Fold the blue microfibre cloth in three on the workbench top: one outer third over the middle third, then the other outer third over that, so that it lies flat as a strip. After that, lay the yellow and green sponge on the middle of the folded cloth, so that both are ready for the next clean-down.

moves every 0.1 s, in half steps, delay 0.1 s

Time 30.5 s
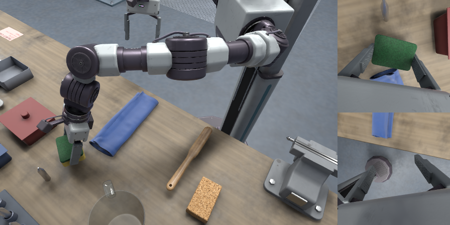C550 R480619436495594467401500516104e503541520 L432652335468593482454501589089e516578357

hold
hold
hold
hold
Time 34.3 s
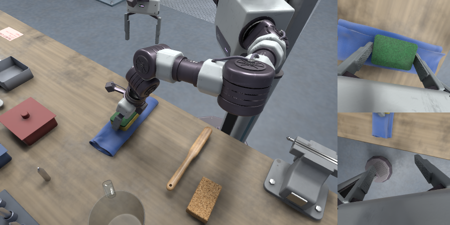C550 R480619436495594467401500516104e502541520 L468654373467593518549500587104e545574332

L511416502
L527416499497500497500
L545418497495500493500
L562422493495500490500e534454503
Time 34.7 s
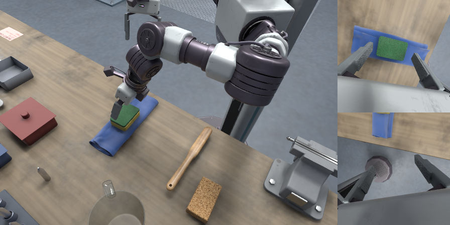C550 R480619436495594466401500516104e502541520 L474635372469594517549501587104e550566333

L573426489495500490500e544450504
L583436487494500489500e554448505
L586450487494500489500e556452506
L584464488494498489500e551466502
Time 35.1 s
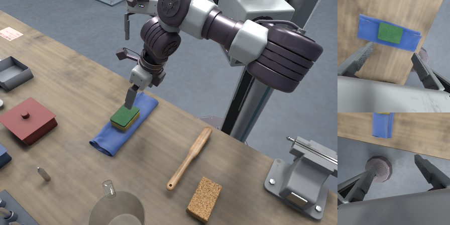C550 R480619436495594466401500516104e502541520 L489622369475596513549501587104e562556333

L579474489494500489500e541482498
L551486494497500492500e521492500
hold
L503500503
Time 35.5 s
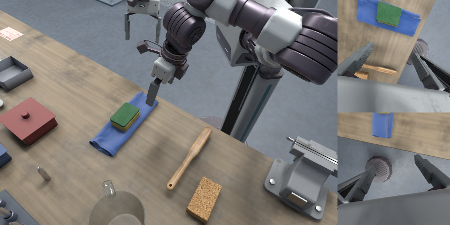C550 R480619436495594466401500516104e502541520 L500619368479597511549501587104e568553333

hold
hold
hold
L506498502
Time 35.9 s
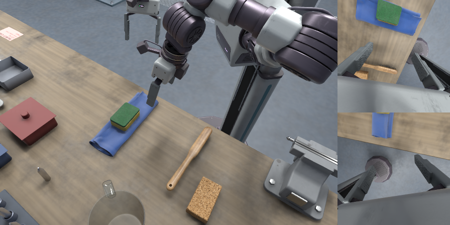C550 R480619436495594467401500516104e502541520 L500619368480597511549500587104e568553333

hold
hold
hold
hold
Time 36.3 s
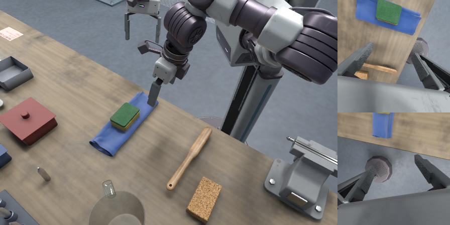C550 R480619436495594466401500516104e502541520 L500619368480597511549500587104e568553333

hold
hold
hold
hold
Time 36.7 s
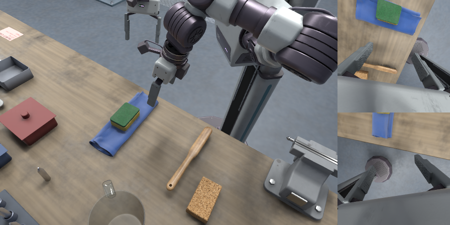C550 R480619436495594466401500516104e502541520 L500619368480597511549500587104e568553333

hold
hold
hold
hold
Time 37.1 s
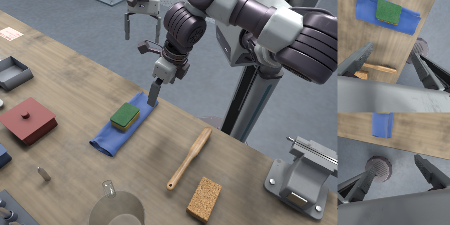C550 R480619436495594466401500516104e502541520 L500619368480597511549500587104e568553333

done
